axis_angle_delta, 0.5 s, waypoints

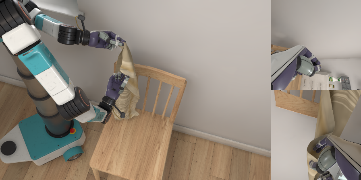R 378 -289 1013, 58 2 82, 51 77 -38, 36, tips 15 22 122, 23 73 123, 6 73 123, -9 31 78, -18 32 70. L 374 -241 1190, 52 -85 7, -73 -39 56, 0, tips 17 -40 123, 23 -52 120, 8 -49 124, -8 -28 64, -17 -31 56. Camera 41 -901 2142, 26 41 -88, 88 -48 3

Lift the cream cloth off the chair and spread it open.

right position: 1.1 1.3 -0.2; rotation: 0.47 -0.79 -0.40 2.3; gripper: 3.6; thumb: 0.0 0.0 0.0; index: 0.0 0.0 0.0; middle: 0.0 0.0 0.0; ring: 0.0 0.0 0.0; little: 0.0 0.0 0.0
left thumb: 0.1 -2.2 -1.0; index: -0.2 0.8 -0.3; middle: -0.3 1.1 -0.6; ring: 0.0 0.0 -0.1; little: 0.0 0.0 0.1
